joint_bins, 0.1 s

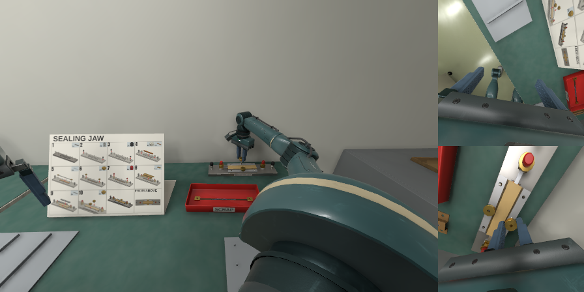R joints 45 72 -28 59 70 -100 -102, 400 -650 900, -1 0 -100, 98 -18 -1, 24. L joints 113 17 -92 79 -69 98 -117, 479 43 1088, 0 0 -100, 0 -100 0, 110. Torso joints 353. Base. Head -51 28. Camera 86 -71 1310, 55 -69 -47, -78 -63 0

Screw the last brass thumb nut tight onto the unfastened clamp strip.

129 128 128 127 128 128 128 42 128 128 128 128 128 128 128 255 128 128 128 128 128 128
